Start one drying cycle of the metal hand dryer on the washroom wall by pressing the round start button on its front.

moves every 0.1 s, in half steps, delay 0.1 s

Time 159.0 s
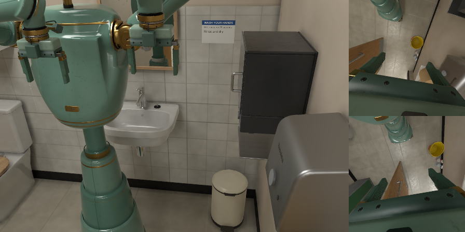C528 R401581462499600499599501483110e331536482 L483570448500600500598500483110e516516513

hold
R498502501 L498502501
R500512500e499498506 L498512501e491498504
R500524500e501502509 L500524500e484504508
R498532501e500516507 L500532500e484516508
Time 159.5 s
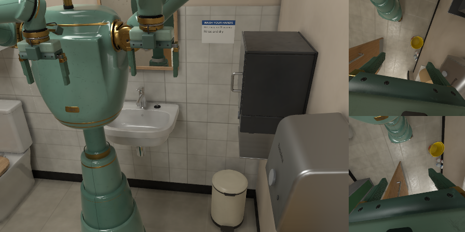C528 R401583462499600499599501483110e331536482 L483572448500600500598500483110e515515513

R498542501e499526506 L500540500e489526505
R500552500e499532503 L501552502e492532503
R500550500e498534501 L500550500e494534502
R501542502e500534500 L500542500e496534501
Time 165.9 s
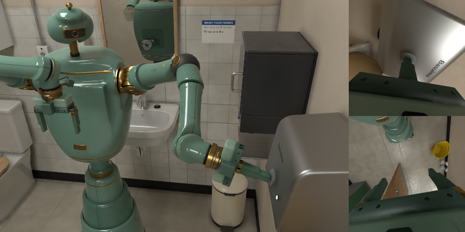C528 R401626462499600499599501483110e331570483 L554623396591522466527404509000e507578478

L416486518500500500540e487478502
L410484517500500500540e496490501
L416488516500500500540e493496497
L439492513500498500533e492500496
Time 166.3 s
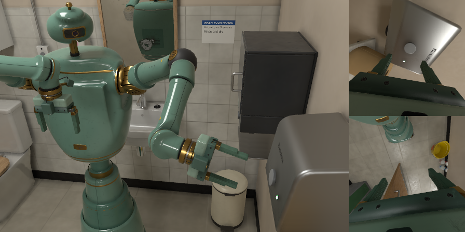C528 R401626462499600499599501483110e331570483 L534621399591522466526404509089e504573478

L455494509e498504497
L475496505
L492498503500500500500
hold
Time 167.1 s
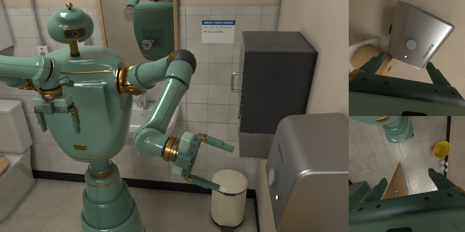C528 R401626462499600499599501483110e331570483 L528620400592522466526404509110e504574477

hold
hold
hold
hold
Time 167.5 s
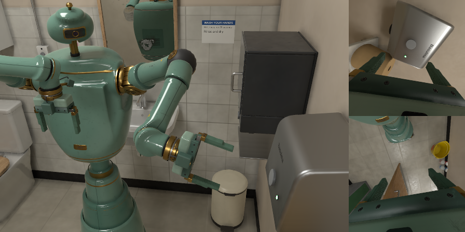C528 R401625462499600499599501483110e331570483 L528620401592522466526404509110e504574478

hold
hold
hold
hold
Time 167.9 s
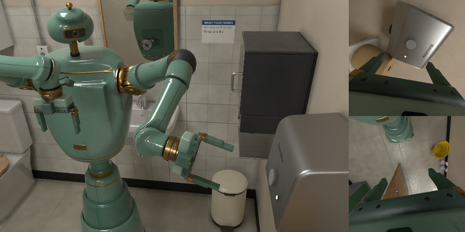C528 R401625462499600499599501483110e331570483 L528620401592522466526404509110e504574478

hold
hold
hold
hold
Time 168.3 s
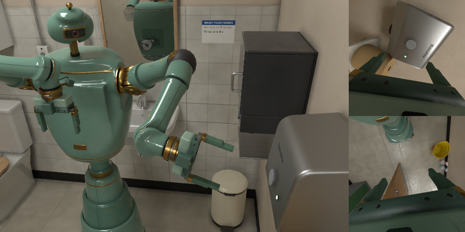C528 R401625462499600499599501483110e331570483 L528620401592522466526404509110e504574478

hold
hold
hold
hold
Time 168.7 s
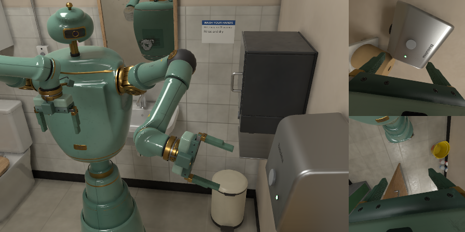C528 R401625462499600499599501483110e331570483 L528620401592522466526404509110e504574478

done
